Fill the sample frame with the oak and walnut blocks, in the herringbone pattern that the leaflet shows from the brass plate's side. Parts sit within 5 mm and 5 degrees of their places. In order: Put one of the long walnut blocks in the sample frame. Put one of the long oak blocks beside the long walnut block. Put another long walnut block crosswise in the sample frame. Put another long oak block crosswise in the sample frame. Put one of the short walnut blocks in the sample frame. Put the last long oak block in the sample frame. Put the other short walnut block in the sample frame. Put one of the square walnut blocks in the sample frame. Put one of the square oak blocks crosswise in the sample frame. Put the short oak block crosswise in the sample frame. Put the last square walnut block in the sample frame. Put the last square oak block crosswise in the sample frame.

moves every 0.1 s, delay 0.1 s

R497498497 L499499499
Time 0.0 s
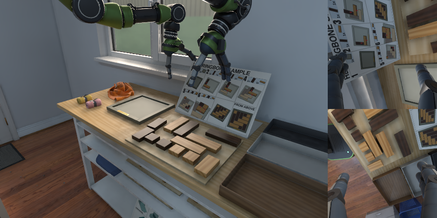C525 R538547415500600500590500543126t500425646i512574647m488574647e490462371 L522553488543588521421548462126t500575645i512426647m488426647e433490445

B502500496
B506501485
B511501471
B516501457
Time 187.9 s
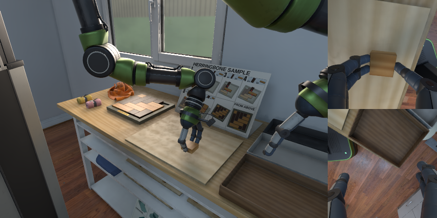C525 R572564337500600500600500492126t500425646i512574647m488574647e510477324 L522605408502600502439503421043t500530645i512470646m488470646e447531421

L487499557501479499500
L487499558502477499500
L487499557502475500500
L488499555502475500500
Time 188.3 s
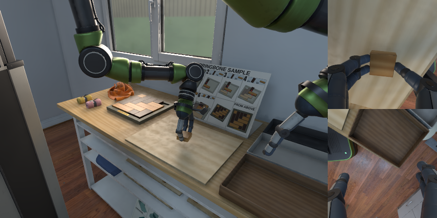C525 R572564337500600500600500492126t500425646i512574647m488574647e510477324 L519605424502600503457504410043t500530645i512470646m488470646e442531422

L488499553503474500500
L489499552503474500500
L489499551503474500500
L489499551502475500500
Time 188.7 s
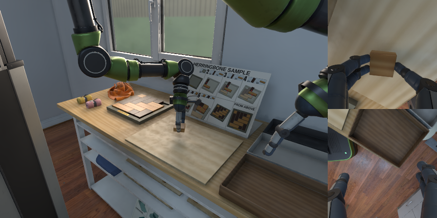C525 R572564337500600500600500492126t500425646i512574647m488574647e510477324 L516605442501600506484506402043t500530645i512470646m488470646e440532423

L489499550502475500500
L489499550502475500500
L490500550503474500500
L490500550503474500500
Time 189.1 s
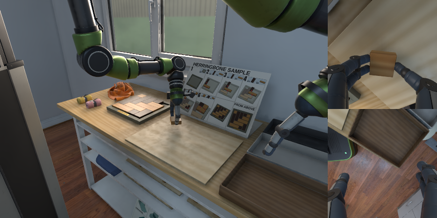C525 R572564337500600500600500492126t500425646i512574647m488574647e510477324 L513605458499600507511507401043t500530645i512470646m488470646e440531425

L489499551503474500500
L489499552502475501500
L488499554502475501500
L489499556502475501500
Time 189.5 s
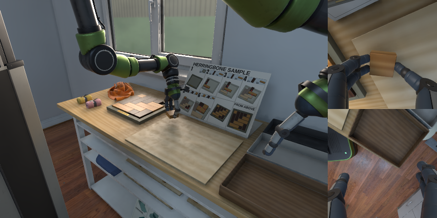C525 R572564337500600500600500492126t500425646i512574647m488574647e510477324 L510605474496600508538509408043t500530645i512470646m488470646e442531428

L488498558502475501500
L488498560502476501500
L487499560502477501500
L487499560502480501500
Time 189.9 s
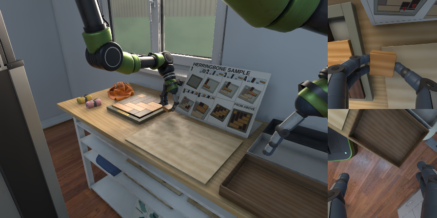C525 R572564337500600500600500492126t500425646i512574647m488574647e510477324 L507605493493599508562511422043t500530645i512470646m488470646e446530435

L488499556502486500500
L489499551501491500500
L491499544501496500500
L492499537
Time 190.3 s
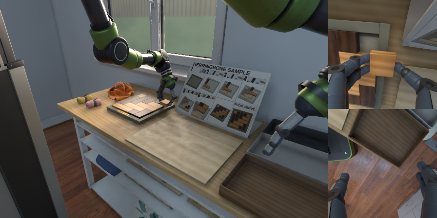C525 R572564337500600500600500492126t500425646i512574647m488574647e510477324 L504606511491599508573512433043t500530645i512470646m488470646e450527446

L493501529
L494503521
L496505513
L498505506
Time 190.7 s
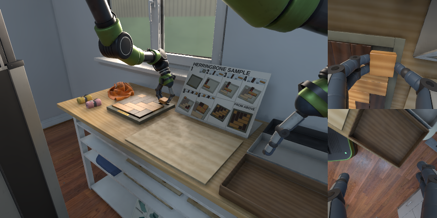C525 R572564337500600500600500492126t500425646i512574647m488574647e510477324 L502606520491599508573512433043t500530645i512470646m488470646e453523455

L499503502
hold
hold
hold
hold
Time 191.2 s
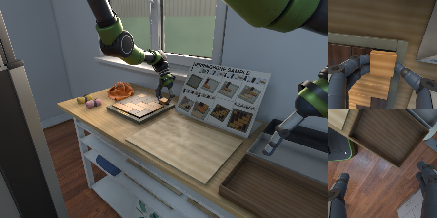C525 R572564337500600500600500492126t500425646i512574647m488574647e510477324 L502608521491599509573513433043t500530645i512470646m488470646e454522457

hold
hold
L499499498
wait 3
L499500499
L499501499
L499503499
L499503499
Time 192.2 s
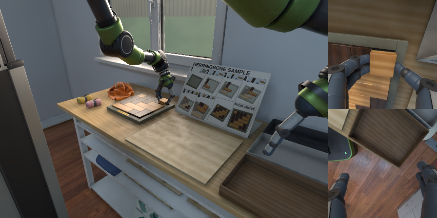C525 R572564337500600500600500492126t500425646i512574647m488574647e510477324 L502608521491599509573513433043t500530645i512470646m488470646e454522457

L499504499
L499503499
L499503499
L499502499
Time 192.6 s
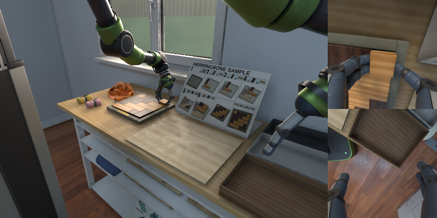C525 R572564337500600500600500492126t500425646i512574647m488574647e510477324 L502610521491599509573513433043t500530645i512470646m488470646e454522458

L499502499
hold
hold
hold
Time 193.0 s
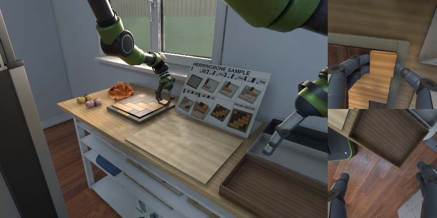C525 R572564337500600500600500492126t500425646i512574647m488574647e510477324 L502611521491599508573513433043t500530645i512470646m488470646e454522458

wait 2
L498500499
hold
Lt500491499
hold
L499499499
hold
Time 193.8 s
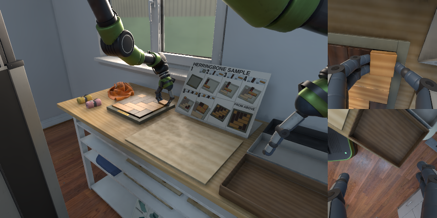C525 R572564337500600500600500492126t500425646i512574647m488574647e510477324 L502611521491599509573513433043t500530645i512471646m488471646e454522458

Lt500493499i500506499m500506499
Lt500498500i500502500m500502500
Lt500501500i500499500m500499500
Lt500502500i500498500m500498500
Lt500503500i500496500m500496500
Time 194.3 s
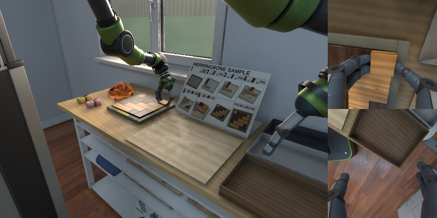C525 R572564337500600500600500492126t500425646i512574647m488574647e510477324 L502611521491599509573513433046t500533646i512470646m488469646e454522458

Lt500503500i500496500m500496500
Lt500503500i500496500m500496500
Lt500503500i500498500m500498500
hold
Lt500502499
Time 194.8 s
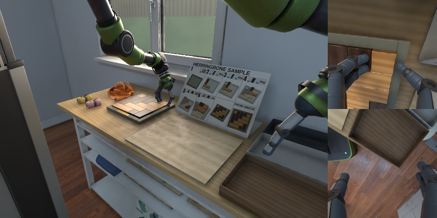C525 R572564337500600500600500492126t500425646i512574647m488574647e510477324 L502611521491599509573512433054t500536645i512466646m488466646e454522458

Lt500502499
hold
Lt500500501
Li500499500m500499500
hold
Lt500499500
hold
R497498498
R497493498e501492500 L499494500e502494502
R497485498e501484500 L499486499e502485502
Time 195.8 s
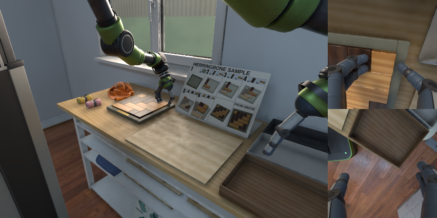C525 R572564337500600500600500492126t500425646i512574647m488574647e510477324 L502611521491599508573512433055t500537646i512465646m488465646e454522458

R497475499e500479500 L499476499e501477501
R496468499e497479500 L499469499e501473500
R496465499e498475500 L499466499e501471500
R496467499e499473500 L499468499e501470501
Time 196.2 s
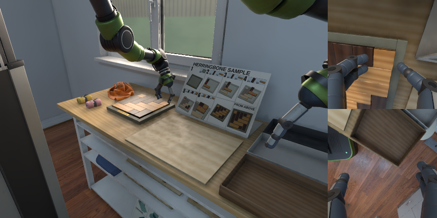C525 R573556337500600500600500492126t500425646i512574647m488574647e509471324 L502604521491599509573513433055t500537646i512465646m488465646e454514457

R496473499e504463501 L499474499e502470503
Re504471501 L499484499e502478503
hold
hold
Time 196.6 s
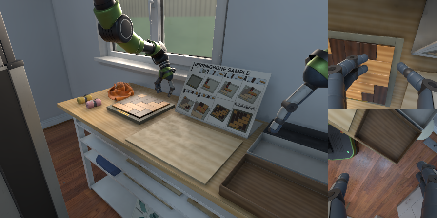C525 R572549337500600500600500492126t500425646i512574647m488574647e510463324 L502597521491599509573513433055t500537646i512465646m488465646e454508458

hold
hold
hold
L497496497t500508500i500491501m500491501
L496494495t500517500i500483501m500483501
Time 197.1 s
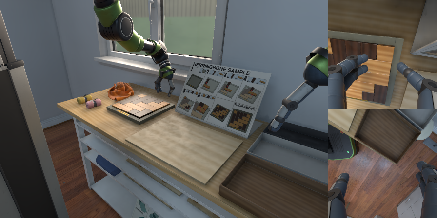C525 R572549337500600500600500492126t500425646i512574647m488574647e510462324 L502596521491599509573513433055t500537646i512465646m488465646e454507458

R497498498 L494491492t500524500i500476500m500476500
L491487488t500523500i500477500m500477500
L488482483499501499500t500526497i500473497m500473497
L485478478t500527492i500473492m500473492
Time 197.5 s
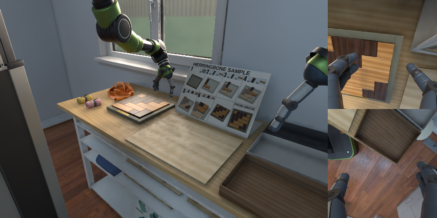C525 R572549337500600500600500492126t500425646i512574647m488574647e510461324 L500593519491599509573513433109t500563646i512438647m488438647e451509453

L484475470499501498500t500528486i500472486m500472486
Re499502500 L485473463498501498500t500526484i500473484m500473484
L488474454498502498500t500518488
L492477448497502498500
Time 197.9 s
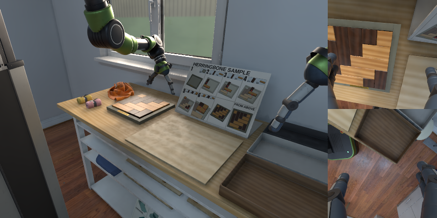C525 R572549337500600500600500492126t500425646i512574647m488574647e510461324 L496586510493599507573510432126t500598631i512403633m488403633e445514441

L496480443497502498500
L499482441497502497500
L501483440497502497500
L501483440497502497500
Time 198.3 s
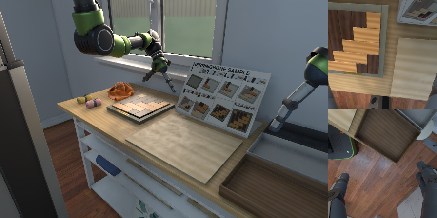C525 R572549337500600500600500492126t500425646i512574647m488574647e510461324 L494580495495600505571507430126t500603627i512398629m488398629e439516430

L500483442497502497500
L500484445497502498500
L499486451497502498500
L500488458
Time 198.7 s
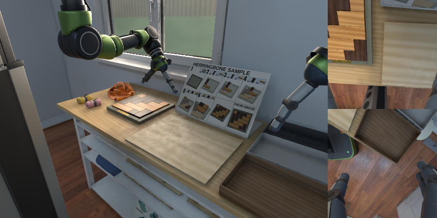C525 R572549337500600500600500492126t500425646i512574647m488574647e510461324 L495575476498600503570503429126t500603627i512398629m488398629e432517418

L499490465498501499500
L499492472
L499494479499500499500
L499496485499500499500
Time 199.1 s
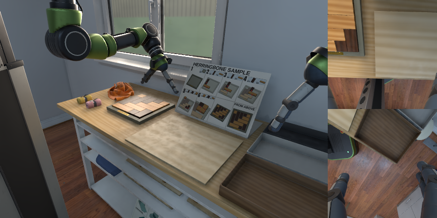C525 R572549337500600500600500492126t500425646i512574647m488574647e510461324 L495572463499600501569501428126t500603627i512398629m488398629e425516411

L499497491
hold
hold
hold
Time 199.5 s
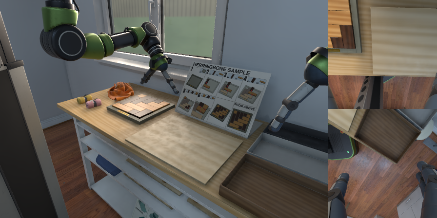C525 R572549337500600500600500492126t500425646i512574647m488574647e510461324 L495571461500600500569500428126t500603627i512398629m488398629e424516410

hold
hold
hold
hold
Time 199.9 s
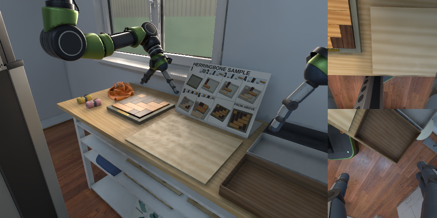C525 R572549337500600500600500492126t500425646i512574647m488574647e510461324 L495571461500600500569500428126t500603627i512398629m488398629e424516410

hold
hold
hold
hold
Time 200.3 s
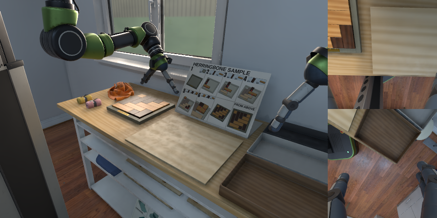C525 R572549337500600500600500492126t500425646i512574647m488574647e510461324 L495571461500600500569500428126t500603627i512398629m488398629e424516410

done
